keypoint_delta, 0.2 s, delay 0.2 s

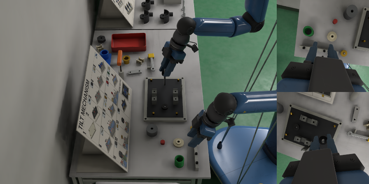R 67 1185 1203, -37 91 -20, -46 0 89, 26. L 152 1205 860, -43 90 2, 4 0 100, 35. Base. Camera 1286, -3 74 68, 100 4 0

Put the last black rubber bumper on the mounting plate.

R501551501496500508504500492 L500500500500500500500500500 B500500500
